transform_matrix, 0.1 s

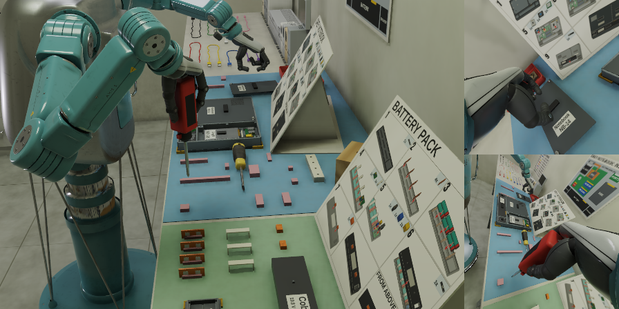R 335 -395 239, -2 15 -99, 62 78 10, 35, tips 15 13 124, 21 63 126, 4 64 125. L 522 326 69, 0 0 -100, -100 9 0, 13, tips 17 -28 106, 18 -67 107, 6 -44 74. Base. Camera 402 -1372 624, 2 89 -45, 100 -4 -5
right matrix: -0.784 0.620 -0.024 0.335 0.611 0.778 0.148 -0.395 0.111 0.101 -0.989 0.239; gripper: 0.035; thumb: 0.015 0.013 0.124; index: 0.021 0.063 0.126; middle: 0.004 0.064 0.125
left matrix: -0.091 -0.996 0.000 0.522 -0.996 0.091 0.001 0.326 -0.001 0.000 -1.000 0.069; gripper: 0.013; thumb: 0.017 -0.028 0.106; index: 0.018 -0.067 0.107; middle: 0.006 -0.044 0.074
base: 0.000 0.000 0.000

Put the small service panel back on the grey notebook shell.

right matrix: -0.784 0.621 -0.025 0.335 0.611 0.778 0.147 -0.395 0.111 0.100 -0.989 0.240; gripper: 0.020; thumb: 0.019 0.057 0.110; index: 0.020 0.035 0.112; middle: 0.005 0.049 0.118
left matrix: 0.001 -1.000 -0.002 0.524 -1.000 -0.001 0.002 0.336 -0.002 0.002 -1.000 0.052; gripper: 0.012
